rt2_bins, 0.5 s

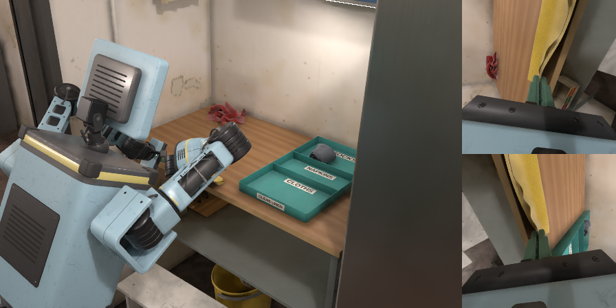R 552 -28 32, 79 4 -61, 61 0 79, 3. L 554 181 33, 79 -4 -61, -61 0 -79, 3. Base. Camera -555 -1113 969, 66 58 -47, 66 -75 0

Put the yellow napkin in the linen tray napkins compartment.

0 148 121 145 127 128 128 255 147 121 146 128 128 128 255 128 128 128
